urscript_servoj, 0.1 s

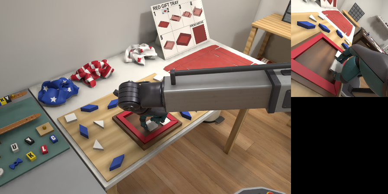R joints -55 79 247 -28 -105 132, 500 475 859, 0 -2 -100, 21 -98 2, 35, tips 15 20 122, 23 70 123, 6 70 123, -8 29 65, -17 31 56. Torso joints 701. Base. Camera -9 816 1492, 66 -40 -64, -49 -87 4
servoj([-0.9540, 1.3724, 0.247, -0.4841, -1.8263, 2.3031])
rq_move(159)
set_thumb([0.015, 0.020, 0.122])
set_index([0.023, 0.070, 0.123])
set_middle([0.006, 0.070, 0.123])
set_ring([-0.008, 0.029, 0.065])
set_little([-0.017, 0.031, 0.056])
set_torso([0.701])
set_base([0.000, 0.000, 0.0000])

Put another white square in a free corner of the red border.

servoj([-0.9513, 1.3593, 0.251, -0.4834, -1.8135, 2.3070])
rq_move(199)
set_thumb([0.015, 0.033, 0.119])
set_index([0.023, 0.063, 0.122])
set_middle([0.006, 0.063, 0.121])
set_ring([-0.008, 0.029, 0.063])
set_little([-0.016, 0.031, 0.057])
set_base([0.000, 0.000, -0.0001])
